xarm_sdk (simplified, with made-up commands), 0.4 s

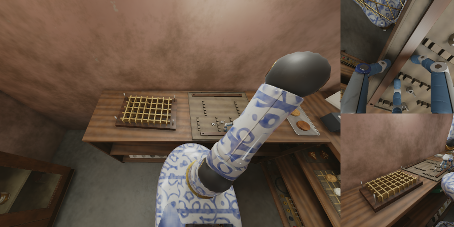R 317 -247 24, 0 0 -100, 100 0 0, 58, tips 0 -24 147, 38 22 147, -37 21 147. Base. Head 0 57. Camera 10 151 728, 54 0 -84, 0 -100 0
arm.set_servo_cartesian([317.5, -247.5, 23.5, -179.9, 0.0, 89.9])
arm.set_gripper_position(346)
arm.move_thumb(0.0, -24.5, 146.6)
arm.move_index(37.5, 21.7, 147.0)
arm.move_middle(-37.3, 21.3, 146.8)
base.move(0.0, 0.0, 0.0)
head.move(0.1, 57.3)

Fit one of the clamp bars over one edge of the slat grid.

arm.set_servo_cartesian([317.3, -248.5, 22.9, -180.0, 0.0, 89.9])
arm.set_gripper_position(321)
arm.move_thumb(0.0, -15.5, 146.6)
arm.move_index(36.9, 20.9, 145.9)
arm.move_middle(-37.8, 21.9, 146.7)
head.move(0.2, 57.2)
